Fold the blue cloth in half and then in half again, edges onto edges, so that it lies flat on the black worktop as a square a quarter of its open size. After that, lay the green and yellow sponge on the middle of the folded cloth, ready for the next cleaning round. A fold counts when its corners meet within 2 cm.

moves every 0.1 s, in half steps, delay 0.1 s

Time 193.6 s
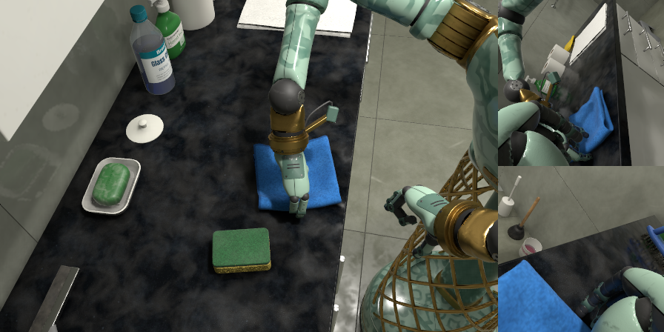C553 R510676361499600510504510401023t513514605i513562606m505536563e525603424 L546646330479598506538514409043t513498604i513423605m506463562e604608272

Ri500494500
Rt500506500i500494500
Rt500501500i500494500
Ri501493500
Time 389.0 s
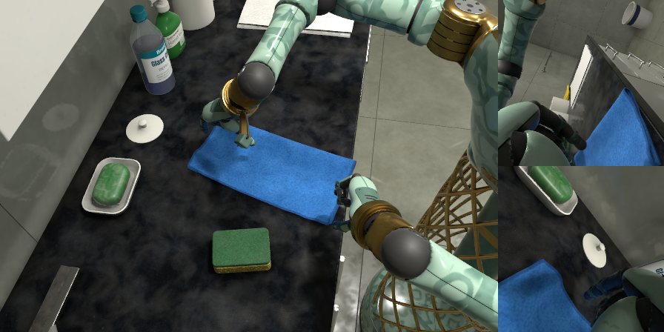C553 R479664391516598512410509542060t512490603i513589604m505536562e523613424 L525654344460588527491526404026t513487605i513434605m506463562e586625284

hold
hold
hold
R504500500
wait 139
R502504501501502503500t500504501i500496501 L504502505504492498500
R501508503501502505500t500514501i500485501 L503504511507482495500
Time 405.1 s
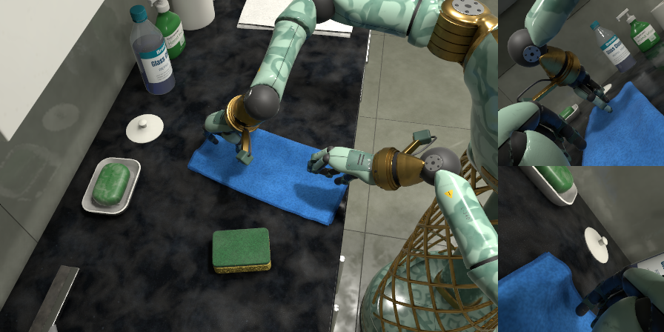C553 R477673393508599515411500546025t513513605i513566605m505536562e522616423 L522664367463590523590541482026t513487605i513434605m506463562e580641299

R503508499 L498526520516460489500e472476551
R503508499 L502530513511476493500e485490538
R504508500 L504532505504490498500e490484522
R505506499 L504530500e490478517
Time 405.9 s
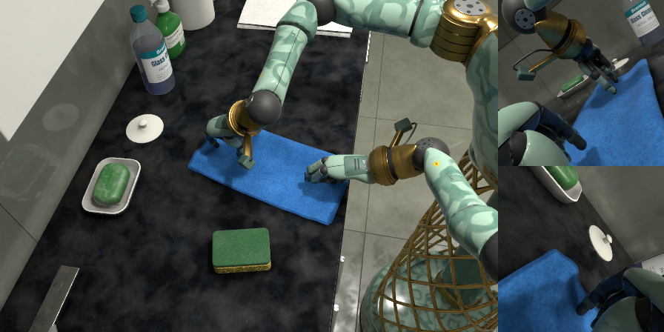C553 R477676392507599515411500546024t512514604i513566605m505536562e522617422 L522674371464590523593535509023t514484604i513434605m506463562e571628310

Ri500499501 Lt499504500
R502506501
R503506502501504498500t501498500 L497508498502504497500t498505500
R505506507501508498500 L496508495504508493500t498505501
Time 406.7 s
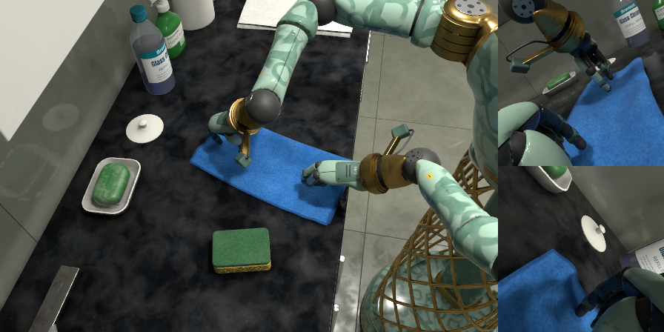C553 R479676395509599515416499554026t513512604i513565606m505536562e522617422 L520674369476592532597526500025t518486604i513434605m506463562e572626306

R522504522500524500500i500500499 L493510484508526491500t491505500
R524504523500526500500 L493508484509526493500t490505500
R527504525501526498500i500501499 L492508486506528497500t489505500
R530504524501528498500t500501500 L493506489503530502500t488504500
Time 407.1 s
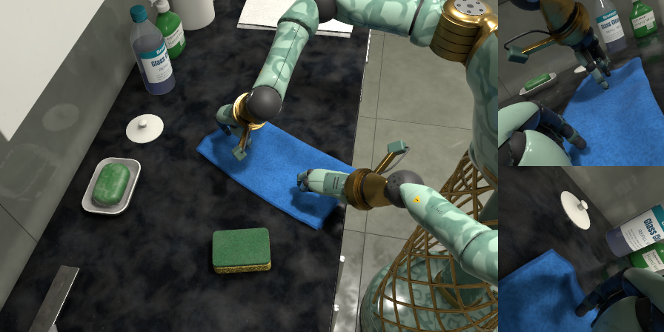C553 R482676400511599513427500568026t513512605i513564605m505536562e523617424 L519675367490590542597519483026t518487604i513434605m506463562e574622301

R531504525500530500500 L493504489499528509500t487504500
R532504524500528500500 L494504490495526513500t486503499
R534504522501528498500i500501501 L494506490493526517500
R535504520503528499500t499500500 L494506490492526518500t487503499
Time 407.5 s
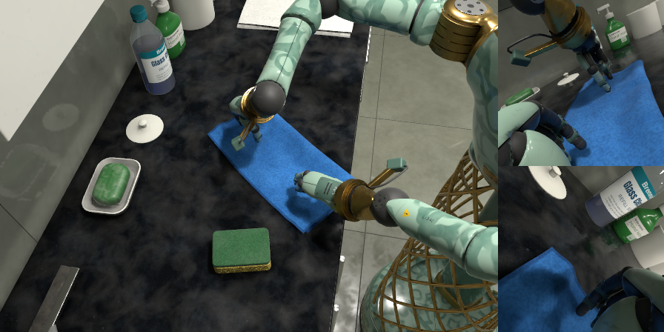C553 R489676405514599509443500582025t513513605i513565605m505536562e524617427 L518674365494590542590523464026t515487605i513434605m506463562e573617301

R535504516503528499500 L493506491489524519500t488504499
R535504516501528498500 L495506493488522521500t488505499
R536504514500528500500t499500499e507492509 L494508494486522520500
R538504511500528500500e505490507 L494508494485522517500
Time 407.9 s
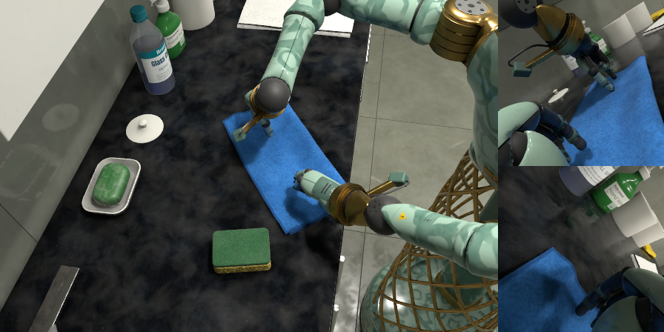C553 R496676408516598507461500592025t513513605i513566605m505536562e525618429 L516674364489592537580530448024t510485604i513434605m506463562e573614302

R542504508501528498500e502494504 L494508494485522517500t494507500
R541504505501528498500e502492501 L495508493487522518500t496508500
R540504503501528498500t500499500e502492504 L493508491488522521500t497508500
R542504499500528500500e502492501 L494508490488522521500t499509500
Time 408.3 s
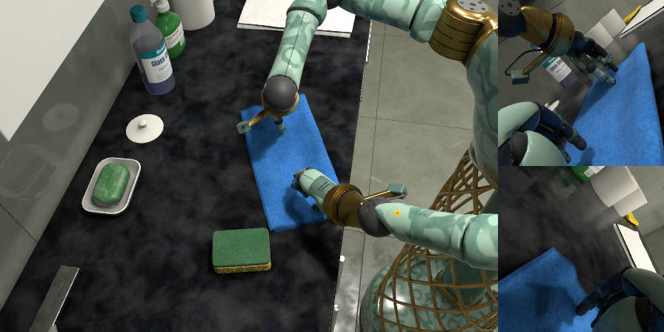C553 R504676410517599504480499598025t512514604i513566605m505536562e526615430 L515674362483594529566532433023t507485604i513434605m506463562e572612305

R543504497498528499500t500499501e502490501 L496508491489522519500e498502508
R542504495498528499500e502490501 L496508491490520517500t500510501
R542504492499528497500e499492497 L495508493490520517500t501510501
R541504489501526498500e499490497 L496508491490520517500t501510501
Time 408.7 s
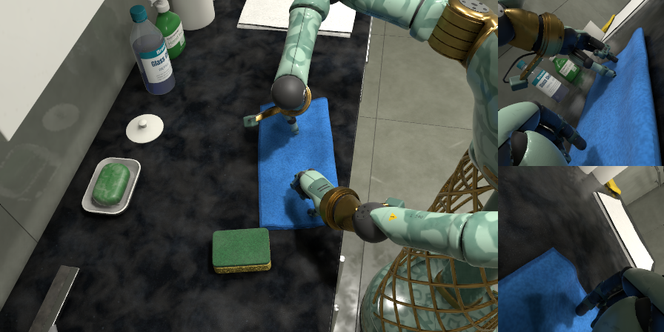C553 R512676409517599500501500600025t513513604i513566605m505536562e526613431 L513674361475594523551533421024t509485604i513434605m506463562e572611306

R531504490501520498500e499492497 L498508492494516515500t501510501
R522504490498514499500e499492495 L499508495496510511500t501510501
R525510477497504494500i499500500e490464469 L499508495498508508500
R525510482499504495500t500498500i499499500e492414435 L499510495498508508500t501511500
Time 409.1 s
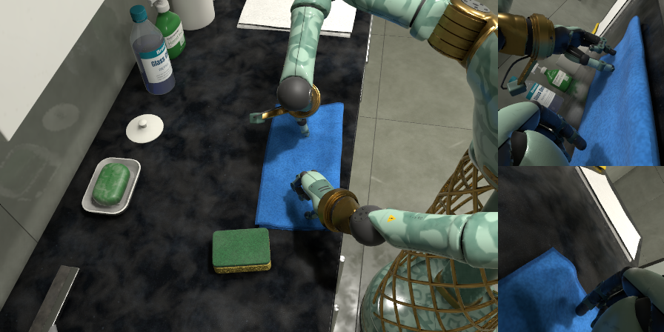C553 R518676407518598497513500599025t513514605i513566605m505536562e526611430 L512674359469593521540532414025t511486605i513434605m506463562e572611306

R514504499501514503500e503410439 L499510495498508508500
R510504506501518505500e508452467 L499510495498508508500t502510500
R511504502500512500500e503486488 L498510496499508506500t502511500e497506505
Ri501500500
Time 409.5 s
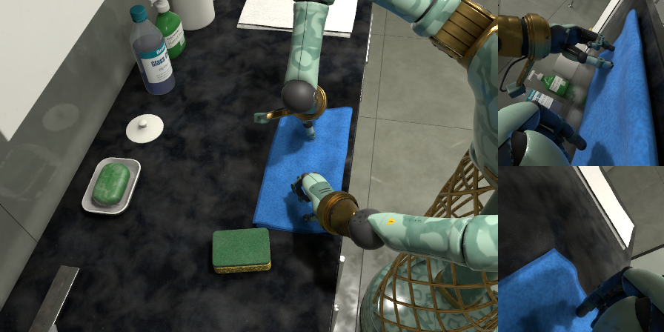C553 R521676406517599497521500598026t513512604i512565605m506536562e526596419 L512674358466592520534532412025t512486605i513434605m506463562e572611306

R504504500500502500500 L500508500
Ri501501500
Lt502510500
R502494497t500501500i500502500 L501504498
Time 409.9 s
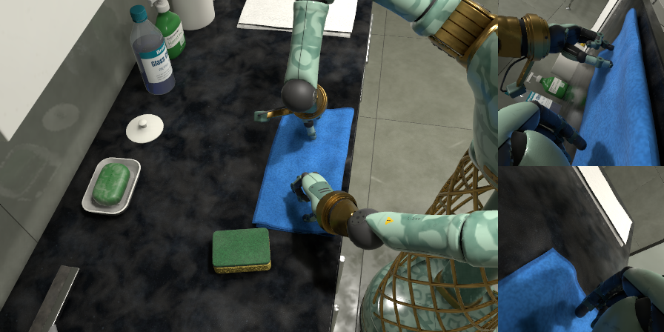C553 R521676406517598496523500597026t513511605i513564605m506536562e526595419 L512674358466592520533532411026t512487605i513434605m506463562e572611307

R501476498i500502500 L503496499
R494462499501488498500t500501500 L504486500501502503500
R484458500501470498500 L509478501500504504500
R472464500501456498500e507488500 L514478499497510505500t500501500
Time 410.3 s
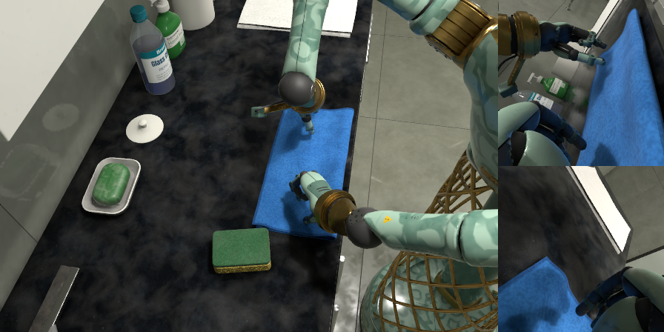C553 R519670406518598498516499599026t513512605i513566605m506536562e528593420 L511672358465592520532531411034t514495605i513434605m506463562e572609307

R465472500502446497500e502494497 L520488498491516507500t499493500
R458478501500440496500e500496496 L522496499488522509500t499492500
R455482502500438496500e503494499 L523502500485526510500t499493500
R455484502502440497500e503496502 L524504498484526511500
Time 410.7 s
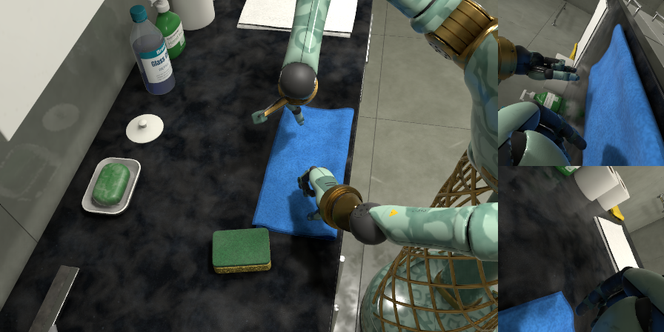C553 R510664406520598506475499597026t513512605i513566605m506536562e529590420 L514669358463591518518526405029t513490605i513434605m506463562e573605307

R456482500502440497500e505498507 L525504496484526511500e500486516
R457482498502440497500 L525502496484528511500e498486520
R462484498501438498500 L525502496483528509500t500499500e500488516
R470486496499438497500 L523502497485524510500
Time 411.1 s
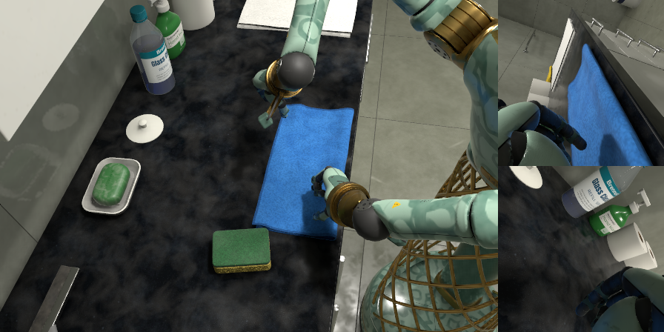C553 R500661406518597517435499576026t513512605i513566605m506536562e531589423 L519670357459590515496515401026t513488605i513434605m506463562e573602309

R479490492498438499500 L520504498486522508500
R485494489498440499500 L518506497489518507500
R491496488497440501500 L515510497491514507500
R495498485497440501500e516524544 L511512497495508504500
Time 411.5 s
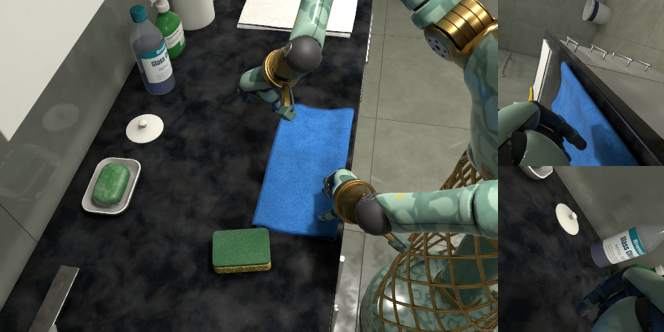C553 R495659405511597522408501539026t513512605i513566605m506536562e535589429 L522671357455589513481504402026t513487605i513434605m506463562e574599310

R497498485496440500500e518530548 L507514500497504501500e494510515
R498500487496448500500e518536545 L504514500e494510515
R500500488497460501500e506566545 L504510500
R501500491497468501500e499614548 L505506499
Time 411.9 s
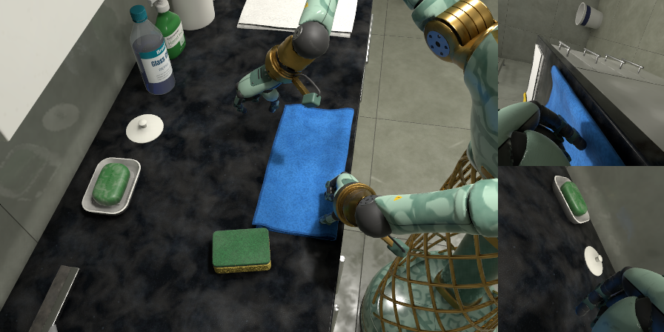C553 R493659402501598522400502498026t513512605i513566605m506536562e539594439 L523674357455588512478502403026t513487605i513434605m506463562e573600312

R500500496497474501500e503620539 L504504498
R502500497497474501500 L505506499
R502500492497462501500e514584513 L508504498500498500500
R502500489497448501500e518566508 L511500497500496500500
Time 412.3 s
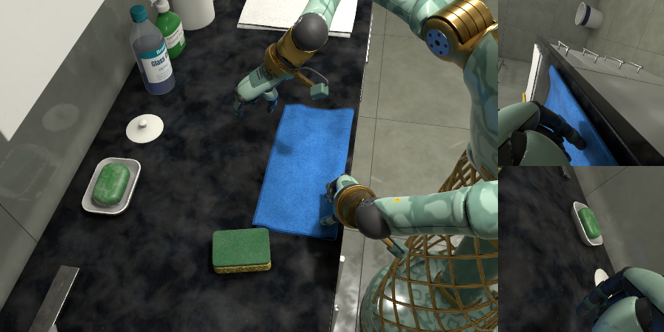C553 R492658400496598519403501476026t513512605i513566605m506536562e540618447 L523675357455588512478502403026t513487605i513434605m506463562e573601311

R501500491497448501500e518538508 L514500496500496500500
R500500493497456501500e511514504 L514500499500496500500
R500500493499468502500 L513500498500496500500
R500498496499480502500 L511500497500496500500
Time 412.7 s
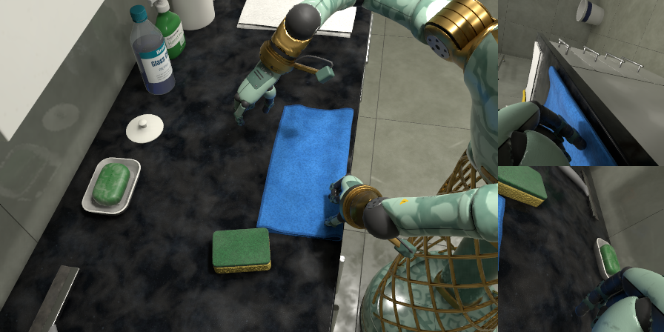C553 R491659398490598515417500444026t513512605i513566605m506536562e544628449 L525675356455588511481502402026t513487605i513434605m506463562e574600310

R502498497500490500500
hold
hold
R504500500
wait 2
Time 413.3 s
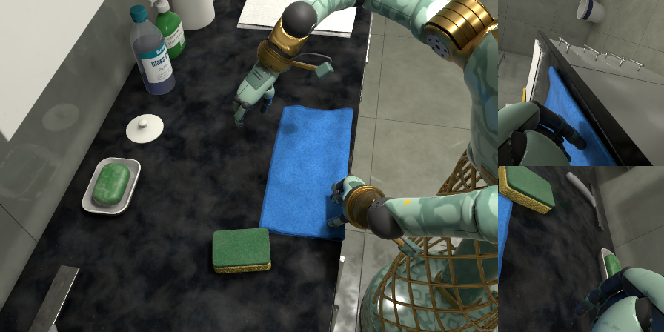C553 R491658398489598514421500439026t513512605i513566605m506536562e544628450 L525675356455589510482502402026t513487605i513434605m506463562e574600309

R504500500
L504498498
R504500500
L503500499
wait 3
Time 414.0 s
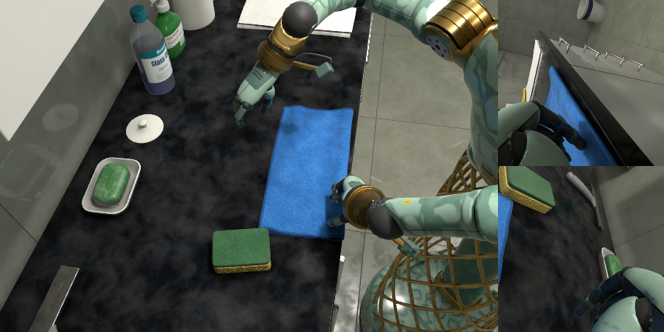C553 R491659398489598514421500439026t513512605i513566605m506536562e545629450 L525675356455589510482502402026t513487605i513434605m506463562e574600309

R511500493498490499500e502492504 L504484498
R520498486496478495500e502488504 L505470503
R527498478495466493500 L509464519501500503500
R532498473494454490500 L513464540500500507500
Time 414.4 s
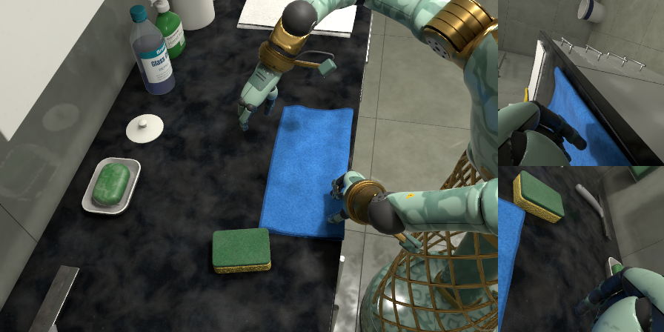C553 R493659396490599511428501431026t513512605i513566605m506536562e545628450 L526671357454588510482502402026t513487605i513434605m506463562e575597309

R537496468493446489500 L517468561499500509500
R539496465493444489500 L520472572499502509500
R535498467492448490500 L520476569501502510500
R530498473493456491500 L517480561502500508500
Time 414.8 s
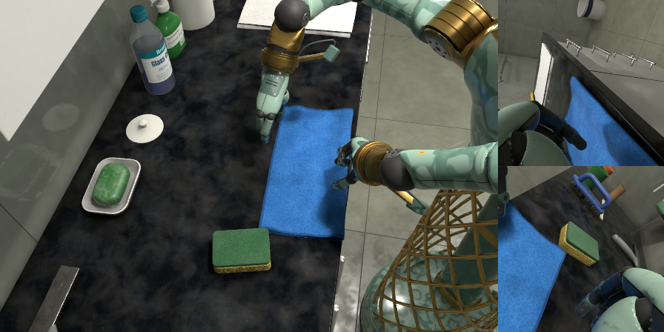C553 R500658388496600504460502408026t513512605i513566605m506536562e544626450 L528664370449585510481500402026t513487605i513434605m506463562e576592315

R524498479495468493500 L515486546501500505500
R518498485498480496500 L511490529501500505500
L508494514
hold
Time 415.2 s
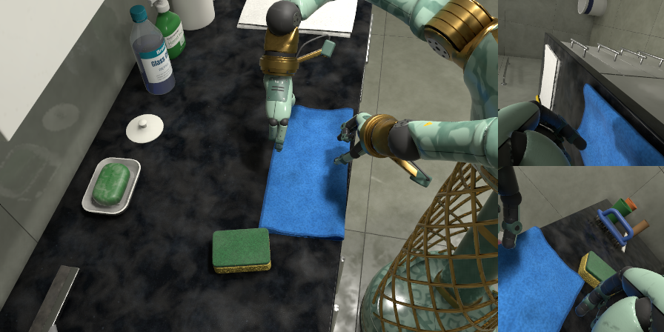C553 R504658384499600500481500402026t513512605i513566605m506536562e542621449 L530661379445583510482500402026t513487605i513434605m506463562e576590320

R504500500498500499500
hold
R504500500500500500500
R504502500 L503502499
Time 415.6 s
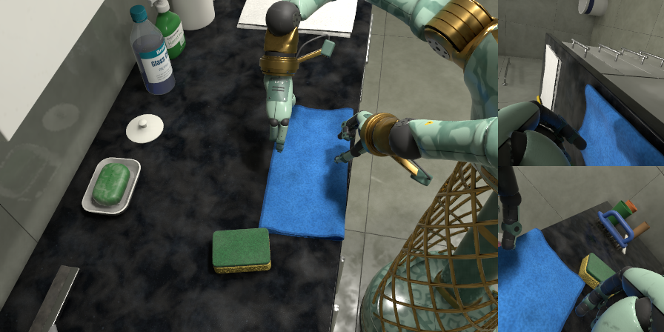C553 R504658384500600499481499402026t513512605i513566605m506536562e542621449 L530661379445583511481500402026t513487605i513434605m506463562e576590320

R503516499502498501500 L502514501
R503532499 L502528501500498500500
R500546500500496500500 L501542503500496500500
R500554500 L501548503
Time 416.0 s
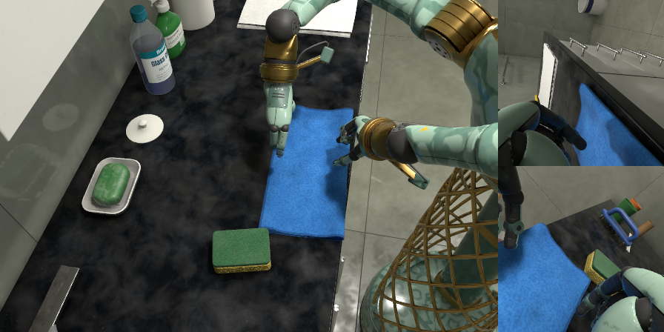C553 R504663384500600500482500402026t513512605i513566605m506536562e542621449 L530665380445583510483500402026t513487605i513434605m506463562e575593319

R502552501500498500500 L502544501499498502500
R504544500 L503536499
R505534499 L503530499
R505524499 L505524499500500500500
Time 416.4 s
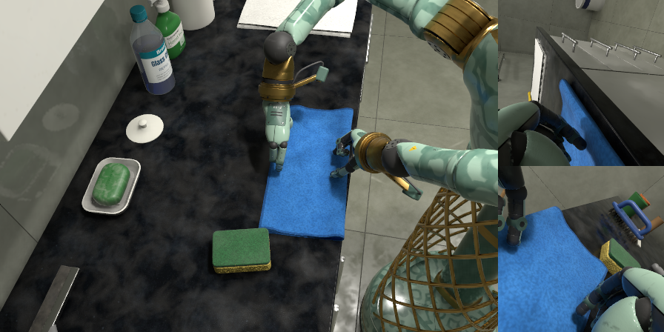C553 R503674384500600500484500401026t513512605i513566605m506536562e541621448 L529674380445583509484500401026t513487605i513434605m506463562e571602318

R504512500 L505514499
Rt500501500 L505506499
hold
Lt503500500
